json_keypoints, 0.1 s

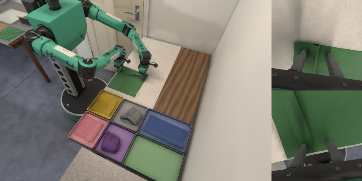R 480 66 28, 0 -8 -100, 1 -100 8, 50. L 683 97 19, 0 -8 -100, 1 -100 8, 50. Base. Camera 1026 -761 1013, -27 55 -79, 90 43 0
{"right": {"points": [480.3, 76.0, 147.9, 479.5, 101.2, 25.4, 480.5, 31.3, 31.1]}, "left": {"points": [682.9, 106.6, 138.8, 683.7, 61.8, 22.1, 682.8, 131.5, 16.3]}, "base": [0.0, 0.0, 0.000]}

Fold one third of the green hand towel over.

{"right": {"points": [480.4, 76.1, 138.0, 479.5, 101.3, 15.6, 480.5, 31.4, 21.3]}, "left": {"points": [683.0, 108.9, 136.7, 683.8, 64.4, 20.0, 682.9, 133.4, 14.2]}}
